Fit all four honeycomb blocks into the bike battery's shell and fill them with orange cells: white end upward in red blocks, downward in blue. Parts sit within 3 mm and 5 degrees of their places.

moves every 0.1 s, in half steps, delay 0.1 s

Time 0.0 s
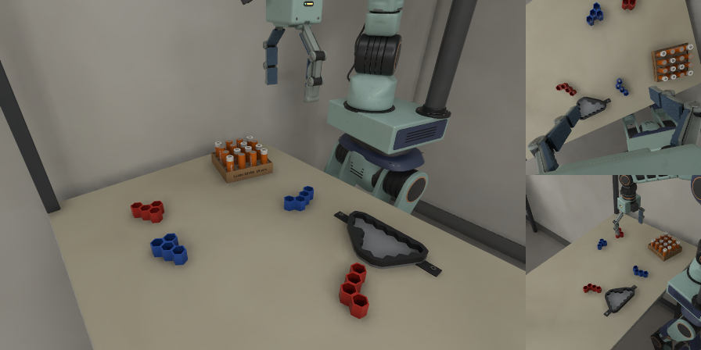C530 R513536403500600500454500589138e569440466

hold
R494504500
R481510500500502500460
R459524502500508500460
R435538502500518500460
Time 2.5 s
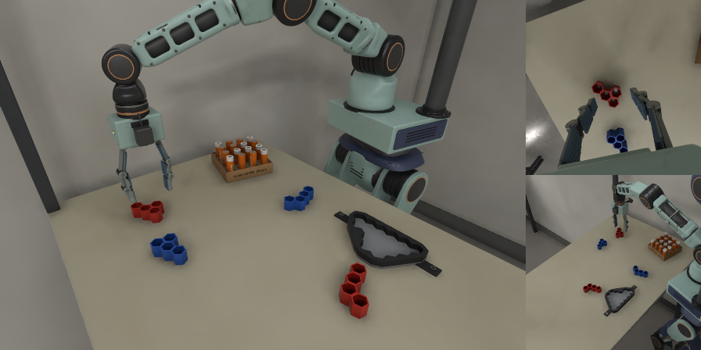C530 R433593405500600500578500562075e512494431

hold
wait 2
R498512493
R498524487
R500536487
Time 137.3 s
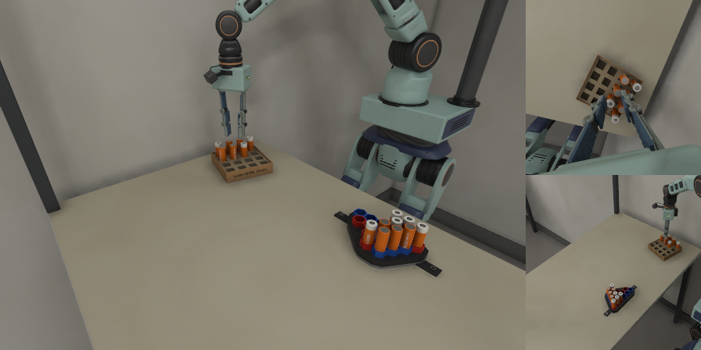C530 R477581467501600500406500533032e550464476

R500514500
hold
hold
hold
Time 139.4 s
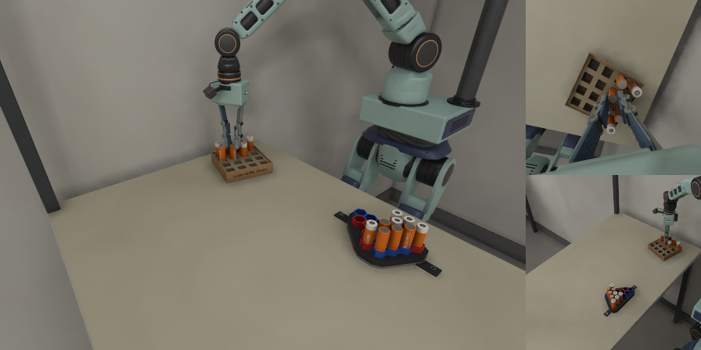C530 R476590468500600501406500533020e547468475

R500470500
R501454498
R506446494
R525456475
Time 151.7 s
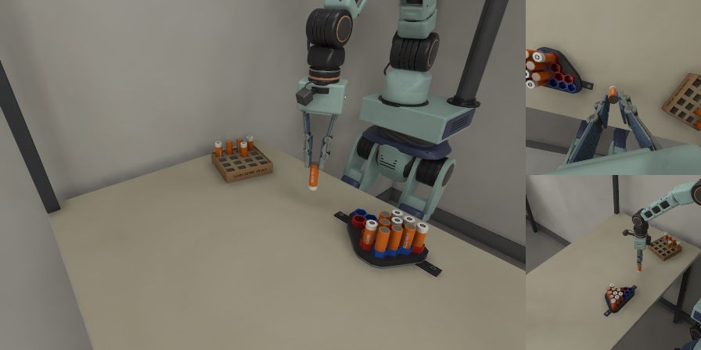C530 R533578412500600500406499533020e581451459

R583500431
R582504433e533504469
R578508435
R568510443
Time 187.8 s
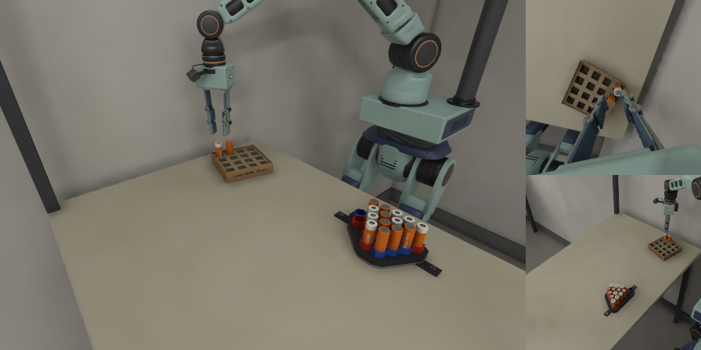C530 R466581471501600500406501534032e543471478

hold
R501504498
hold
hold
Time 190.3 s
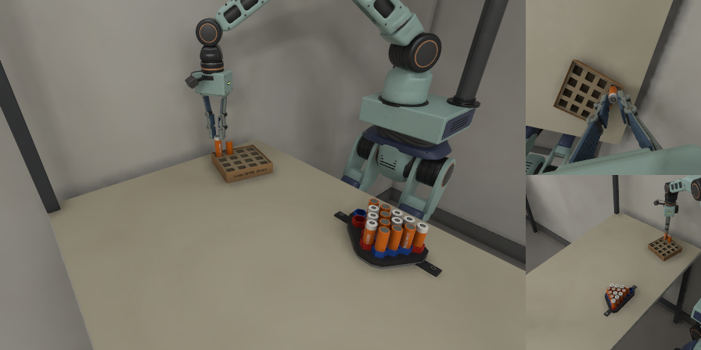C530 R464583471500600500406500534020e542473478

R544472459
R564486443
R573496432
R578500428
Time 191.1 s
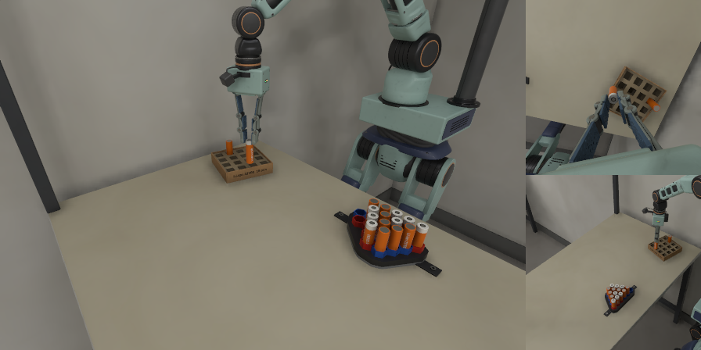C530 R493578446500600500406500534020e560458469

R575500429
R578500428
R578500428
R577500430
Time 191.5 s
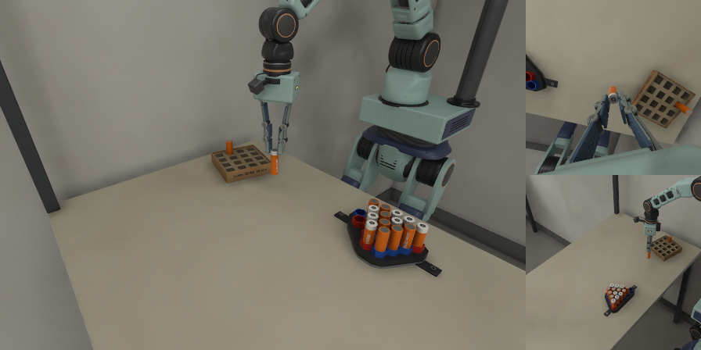C530 R510578430500600500406499534020e570454465

R578500428e539492472
R576500427
R578500428
R578500428
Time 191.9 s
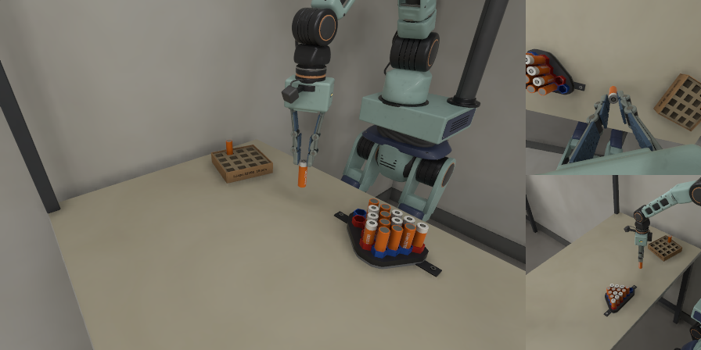C530 R527578415500600500406500534020e578452459

R578500428
R575504432
R573508432
R563512440
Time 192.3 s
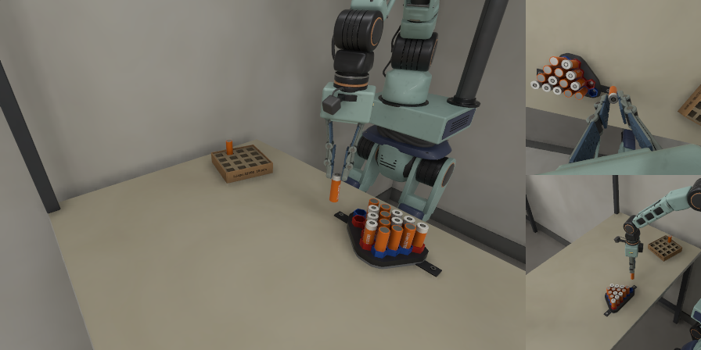C530 R544578399500600501406500534020e585452454

R553514453
R534510467
R520506479
R508504491
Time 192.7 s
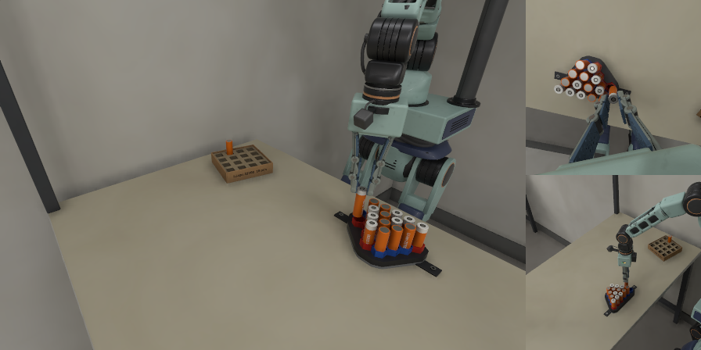C530 R554581390500600501406500534020e588454448

hold
hold
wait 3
R502502501
R502506501
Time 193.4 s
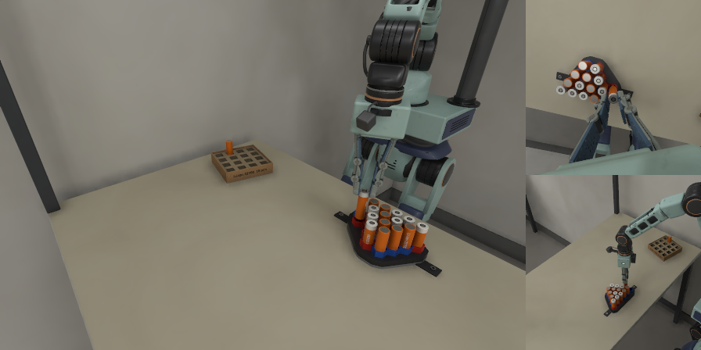C530 R555581390500600500406500534020e588454447

R501510498
R501510498
R500510500
R500510500
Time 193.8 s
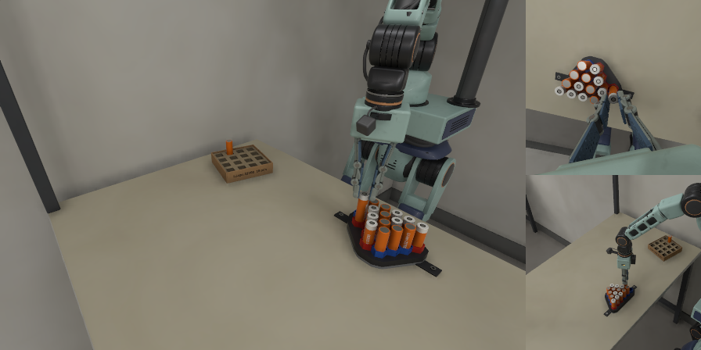C530 R555583389500600500406500534020e588455447

R500510500
R500510500
R500510500
R500508500
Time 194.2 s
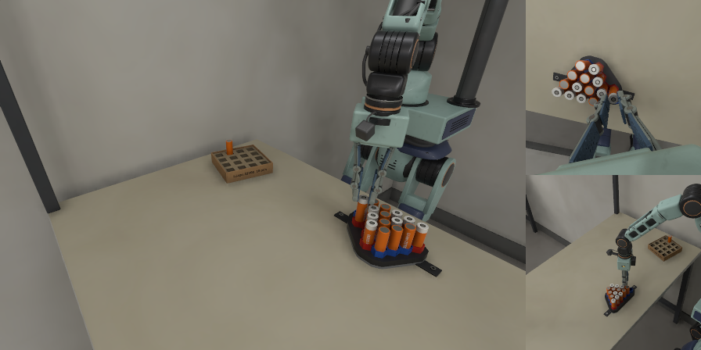C530 R555586389500600500406500534020e587456445

hold
hold
hold
R500500500500500500512
hold
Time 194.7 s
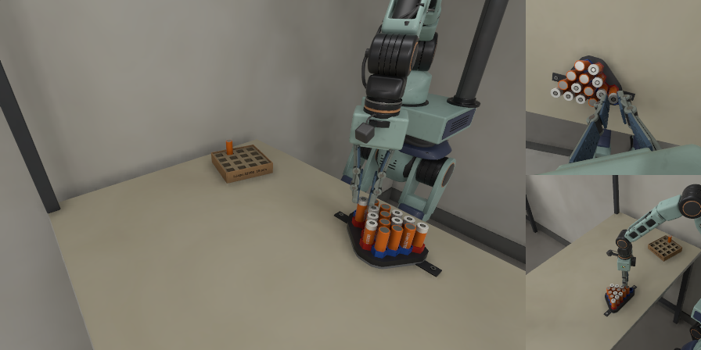C530 R555587389500600500406500534020e587456445

hold
hold
hold
hold
R499486502
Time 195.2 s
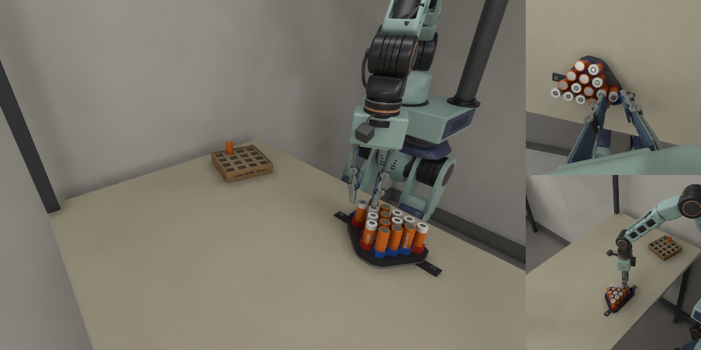C530 R555587389500600500406500534032e587456445

R493470507
R474460526
R456460548
R439468564
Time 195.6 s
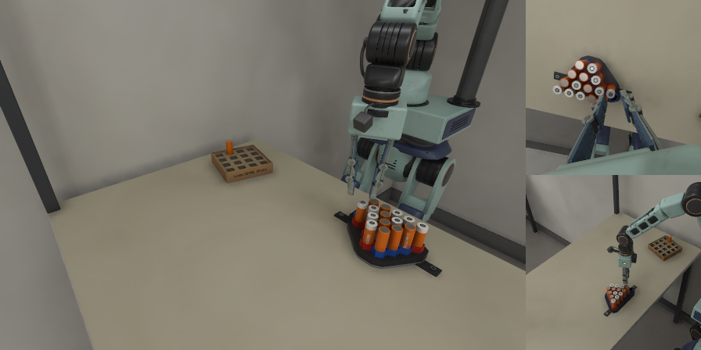C530 R553581392500600500406500534032e587454449

R434482572
R429492576
R429496576
R426498577
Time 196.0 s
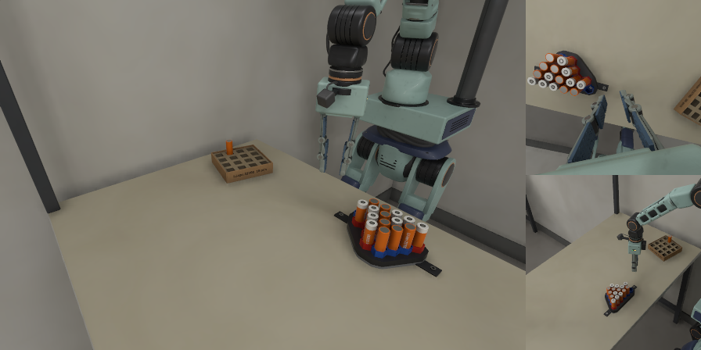C530 R538576407500600500406500534032e584450458

R426498577
R428498578
R428498578
R429500576
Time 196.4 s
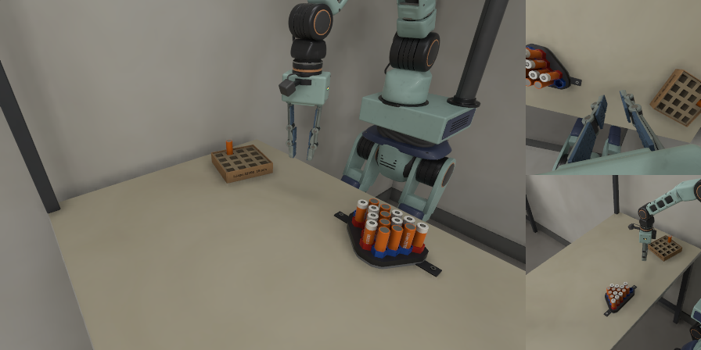C530 R522576424500600500406501534032e577450464

R428500578
R426498577
R426498577
R429500576
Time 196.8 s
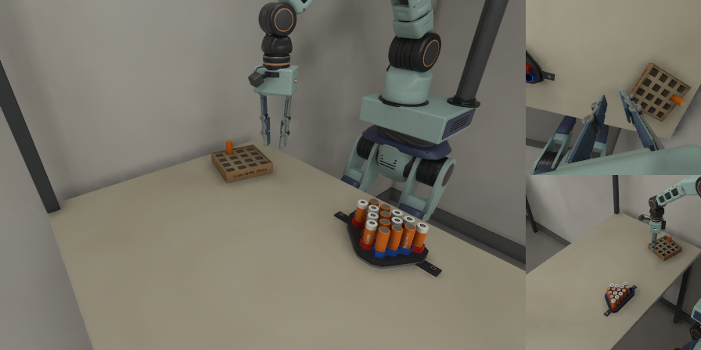C530 R506575441500600500406501534032e570452469

R428498578
R428500578502498501500
R427502575
R429510573e454530516
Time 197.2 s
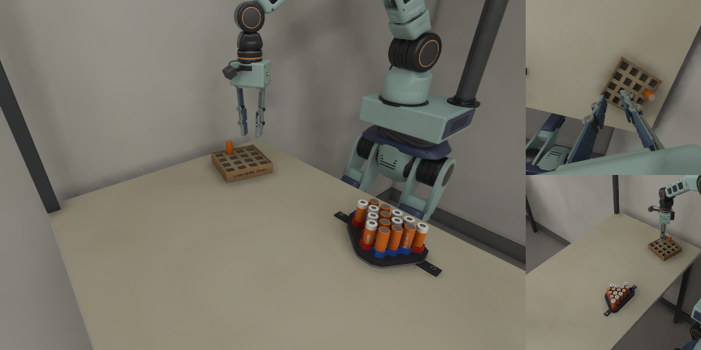C530 R490575458501600500406501533032e560456474

R431516573e453534518
R445528558e456534518
R462534542e464530513
R478532524
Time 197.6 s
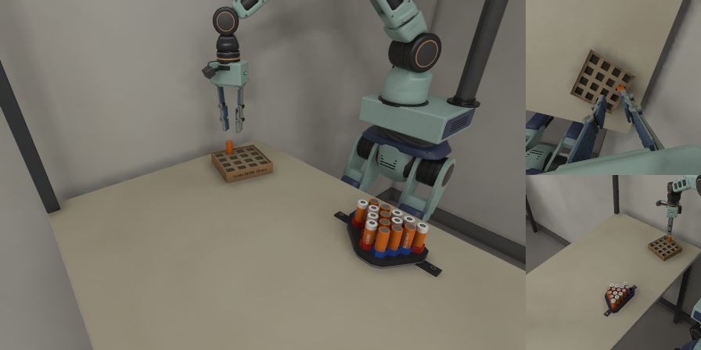C530 R475579473501600500406501533032e550464478

R492524509
R500514500
hold
hold
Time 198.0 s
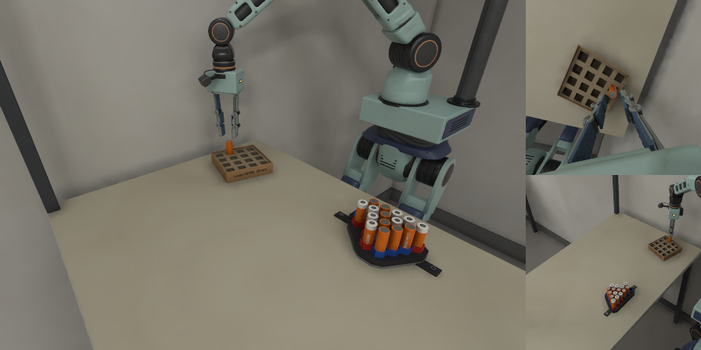C530 R472584476500600500406500533032e546467479

hold
hold
R500512500
R500526500
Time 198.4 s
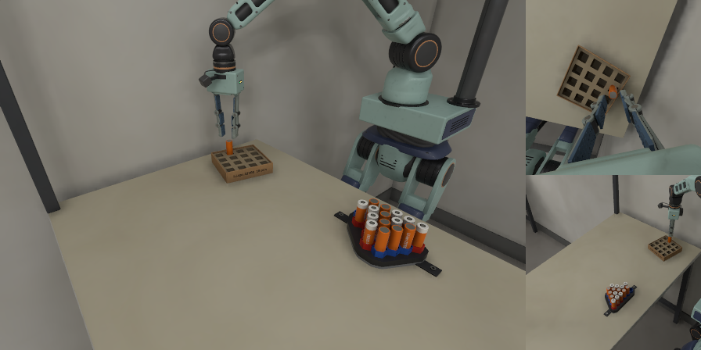C530 R472585476500600500406500533032e546467479

R500528500
R500520500
R501510498
R498504499
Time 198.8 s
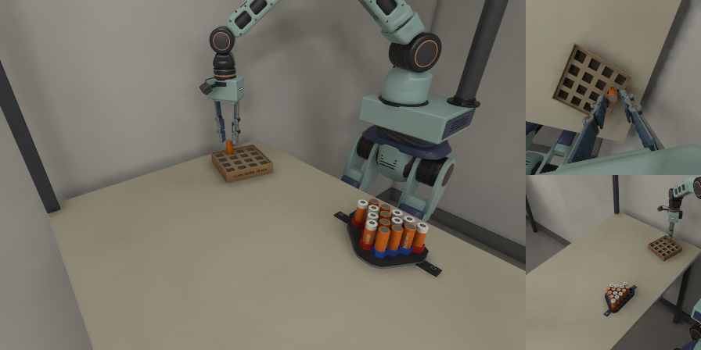C530 R472590476500600500406500533032e544469479

hold
R500500500
R500500500500500500479
R500500500
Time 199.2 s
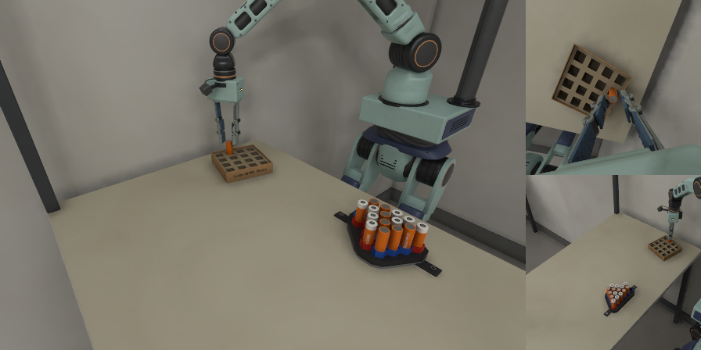C530 R472590476500600500406500533032e544469479

hold
hold
hold
hold
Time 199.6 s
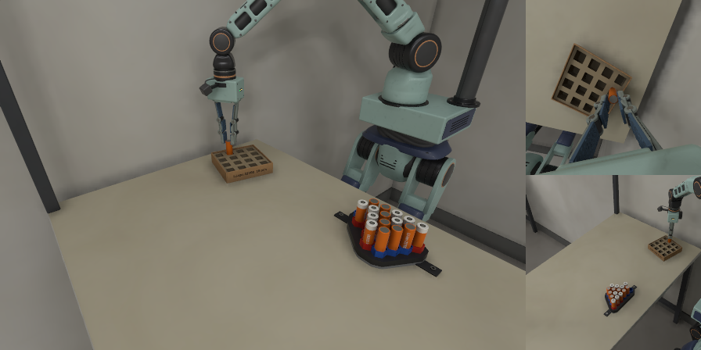C530 R472590476500600500406500533020e544469479

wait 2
R500484500
R500468500
R504452498
R509446494
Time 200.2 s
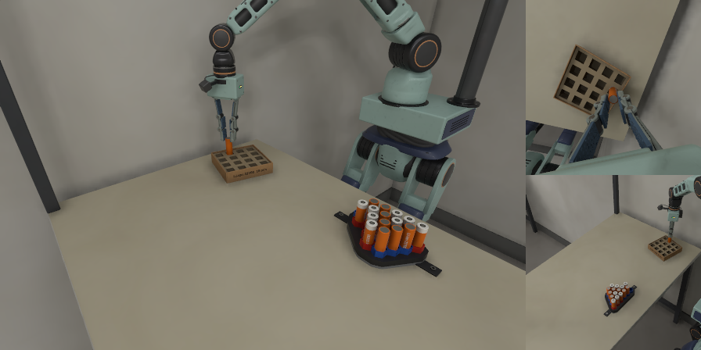C530 R472587476500600500406500533020e545468479

R527456475
R548474452
R566488435
R576496427
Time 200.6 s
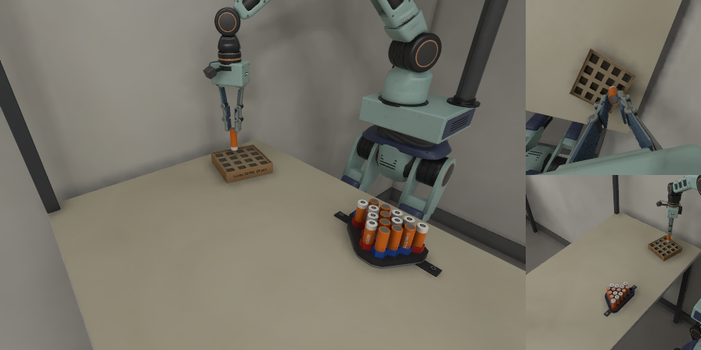C530 R478578470500600500406500533020e553461478

R580500425
R577500425
R578500424
R581500423
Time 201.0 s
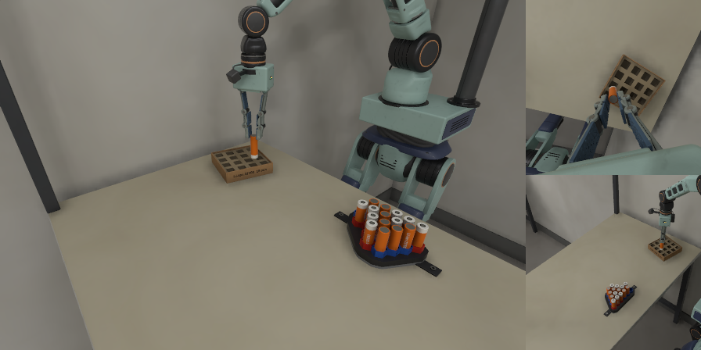C530 R495577454499600501406499533020e564455472

R579500426
R576500427498500499500
R577500425
R578500424
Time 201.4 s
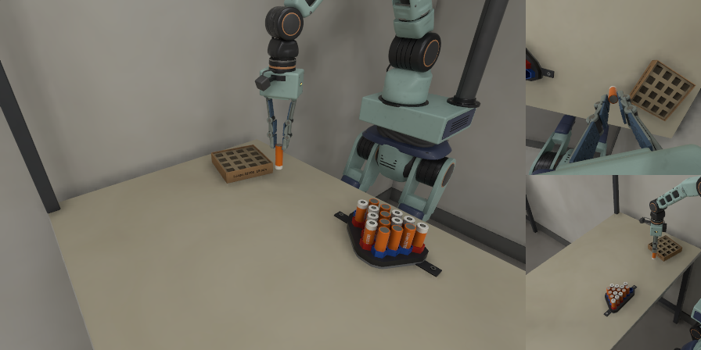C530 R513577438500600500406499533020e573451468

R580500425
R580500425
R580500425
R577502425e532500471
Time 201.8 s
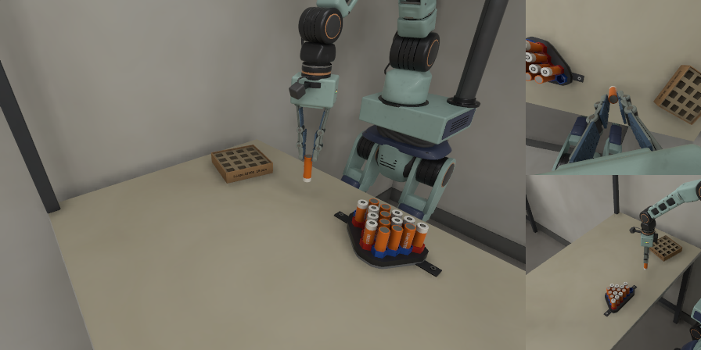C530 R531577421500600500406500533020e581449463

R577504425
R575506429
R565510437
R553514448
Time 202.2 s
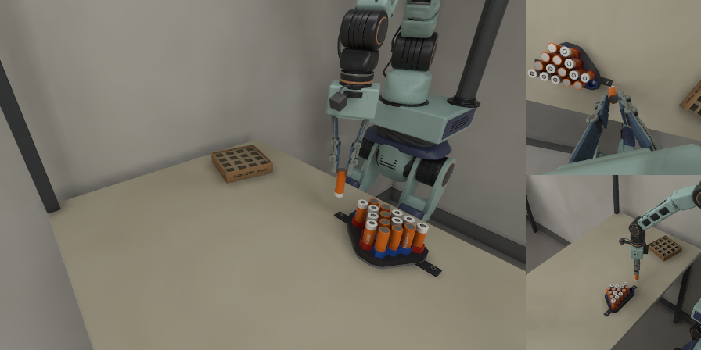C530 R548578405500600501406500533020e588450457

R537512464
R522508480
R511502490
hold
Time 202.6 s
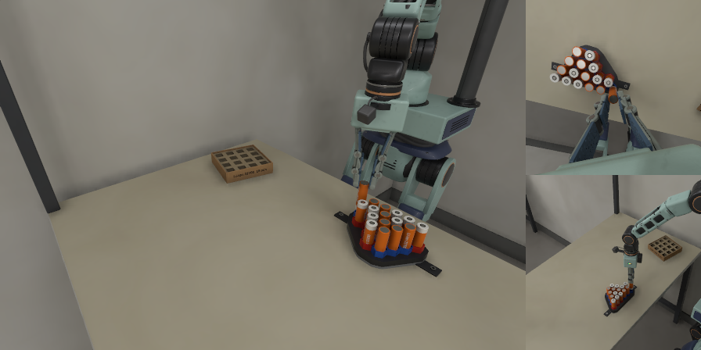C530 R557581396500600501406500533020e590451452

hold
hold
hold
R498502499
R497506498
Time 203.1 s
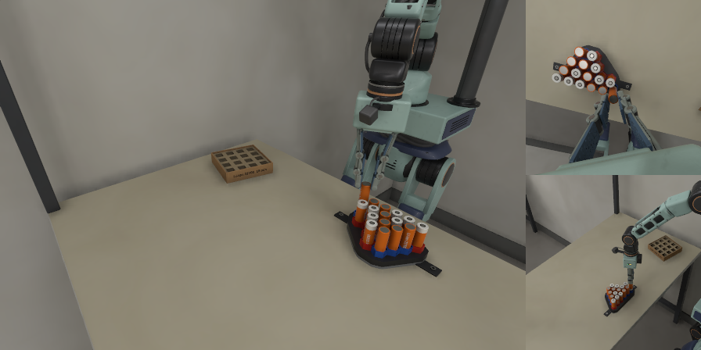C530 R557581396500600500406500533020e590451452

R497508498
R498510499
R500510500
R502510501
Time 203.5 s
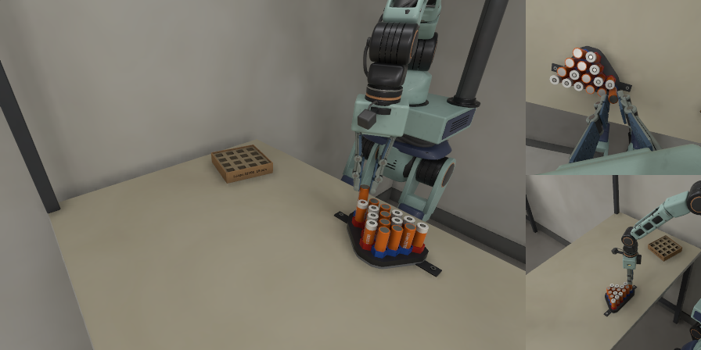C530 R557583396500600500406500533020e589452451

R500510500
R500510500
R500510500
R500510500
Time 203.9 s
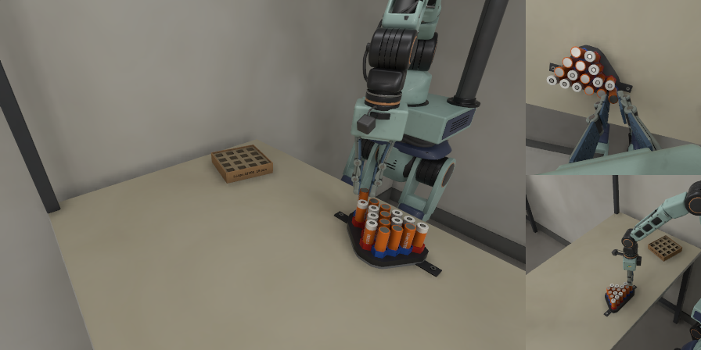C530 R557585396500600500406500533020e589453449

R500508500
hold
hold
hold
R500500500500500500512
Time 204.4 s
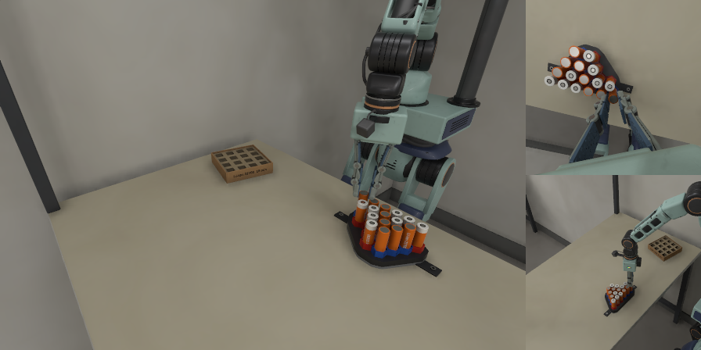C530 R557587396500600500406500533020e588454449

hold
hold
hold
hold
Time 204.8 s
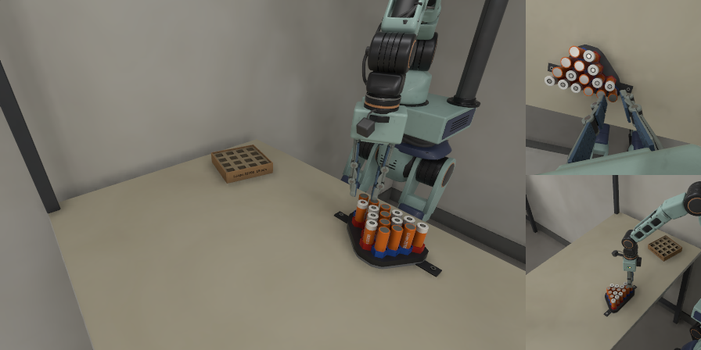C530 R557587396500600500406500533032e588454449

hold
R500486500
R500470500
R503454492
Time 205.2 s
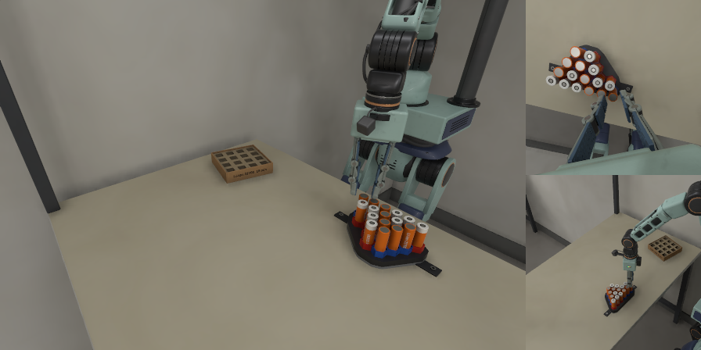C530 R557584396500600500406500533032e588453449

R505444480500500500538
R515446453
R525454426
R532472411500500500500
